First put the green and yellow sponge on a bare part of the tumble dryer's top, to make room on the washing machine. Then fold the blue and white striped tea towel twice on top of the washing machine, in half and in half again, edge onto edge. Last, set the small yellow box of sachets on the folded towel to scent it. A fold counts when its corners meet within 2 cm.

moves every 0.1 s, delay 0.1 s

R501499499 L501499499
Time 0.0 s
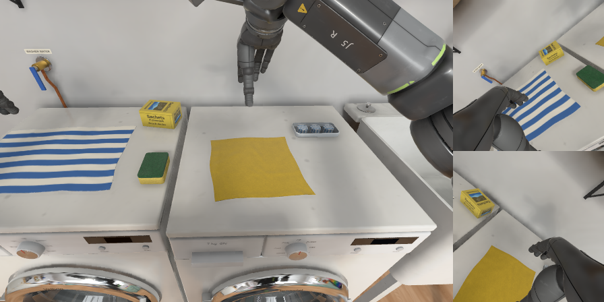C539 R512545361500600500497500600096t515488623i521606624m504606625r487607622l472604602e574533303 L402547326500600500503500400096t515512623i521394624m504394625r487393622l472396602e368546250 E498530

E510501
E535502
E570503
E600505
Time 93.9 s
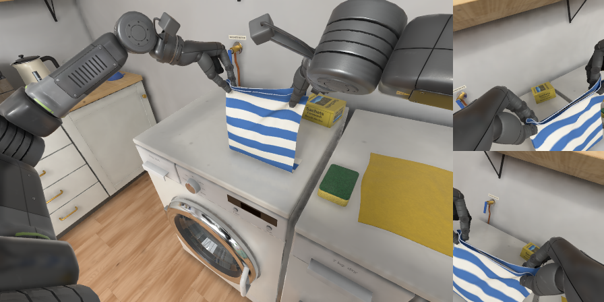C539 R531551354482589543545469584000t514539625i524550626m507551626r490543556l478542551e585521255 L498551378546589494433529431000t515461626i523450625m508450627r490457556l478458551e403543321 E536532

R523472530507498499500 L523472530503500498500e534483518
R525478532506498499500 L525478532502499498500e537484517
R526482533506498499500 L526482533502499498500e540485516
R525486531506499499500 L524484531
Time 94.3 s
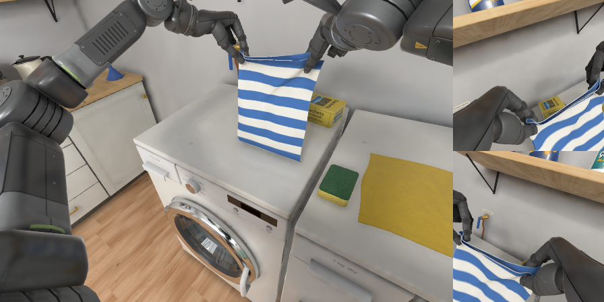C539 R542537369482585550541460582000t514539625i524550626m507551626r490543556l478542551e582522257 L508537393550587497435535433000t515461626i523450625m508450627r490457556l478458551e417535329 E536532

R521487526506499499500 L521485527502500499500
R513491516 L513491516
R505497505 L504497506
R495505492502500500500 L494504493501499499500
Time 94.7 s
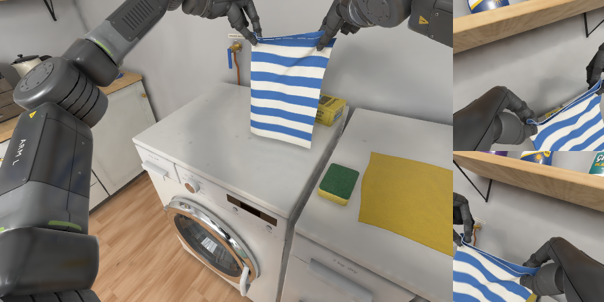C539 R550532380483581555539454580000t514539625i524550626m507551626r490543556l478542551e576524261 L517532404551586498435537434000t515461626i523450625m508450627r490457556l478458551e432531333 E536532

R488511482501500499500 L488511483
R485516477 L485516477
R486519478500501499500 L486518478
R490526483499502499500 L489525483501501500500
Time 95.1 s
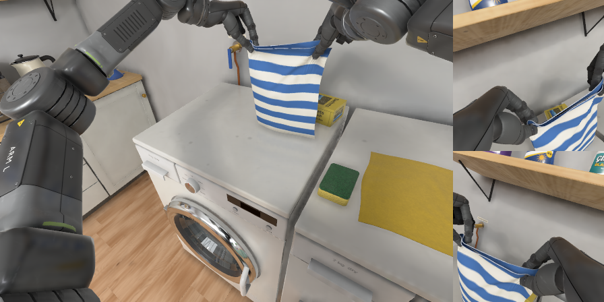C539 R546536375483581556538453579000t514539625i524550626m507551626r490543556l478542551e581524258 L513536399551586499436538433000t515461626i523450625m508450627r490457556l478458551e423534331 E536532

R492531488499502499500 L493531488503502500500e479515493
R493535490499502498500 L494535490504502500500e480514493
R492533489499502497500 L493534489504501500500
R488533482500502497500 L488533482504502499500
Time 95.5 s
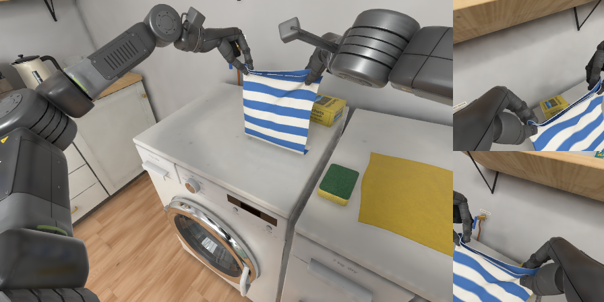C539 R543549370487582556540452578000t514539625i524550626m507551626r490543556l478542551e585527257 L509549394552586501435540436000t515461626i523450625m508450627r490457556l478458551e413541328 E536532

R483532475501502497500 L483532475504502498500
R480532471502502497500 L480531471505502498500
R480530471502502496500 L480530471505502498500
R481529473501502497500 L481529472505503498500
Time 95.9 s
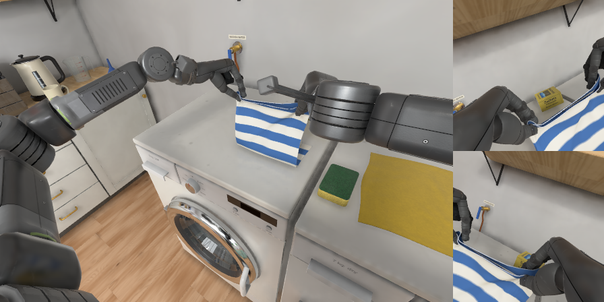C539 R536563361492581558540450577000t514539625i524550626m507551626r490543556l478542551e587532258 L503564386554584506434546440000t515461626i523450625m508450627r490457556l478458551e401548321 E536532

R482529473501502497500 L482529473504503498500
R483527475501502497500 L483527475504502499500
R483526476501501497500e495520508 L484525476503502499500
R484524476501501498500e497531508 L484523476503502499500
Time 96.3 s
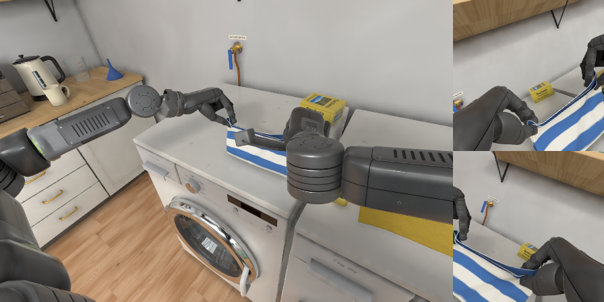C539 R529576351498580560540446574000t514539625i524550626m507551626r490543556l478542551e586536260 L496576375556582509434551446000t515461626i523450625m508450627r490457556l478458551e391554311 E536532

R484524476501501498500e497540508 L484524476503502499500
R484523477501501497500e493534508 L484523477503502499500
R483525476501501497500e486516509 L484524476503502499500
R484524476501501498500e482498509 L484523476503502498500
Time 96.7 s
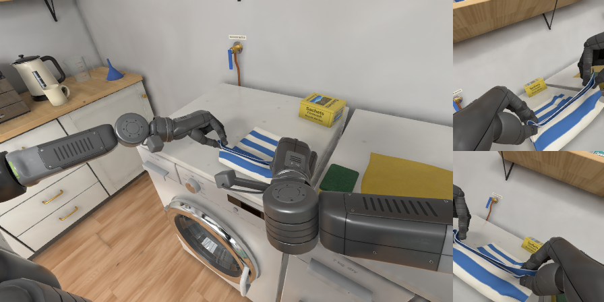C539 R522586341501579561539444573000t514539625i524550626m507551626r490543556l478542551e584550263 L489586366558581511433555450000t515461626i523450625m508450627r490457556l478458551e384556301 E536532

R484522477501501498500e481492509 L484522477503502499500
R487519481500501498500e481495509 L487519481503502499500
R491514485500501498500e484497507 L491514485
R496508491e490499504 L496507491501501500500
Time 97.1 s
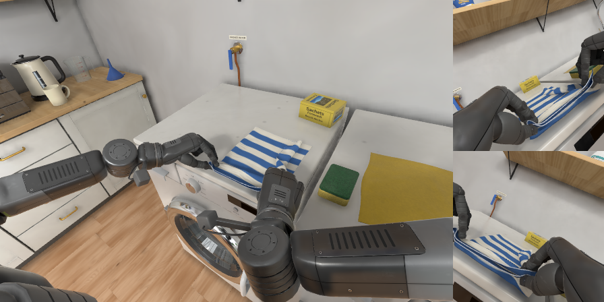C539 R516596333504578562538441571000t514539625i524550626m507551626r490543556l478542551e578549267 L482596357560579513433558454000t515461626i523450625m508450627r490457556l478458551e379561291 E536532

L499502496
hold
hold
hold
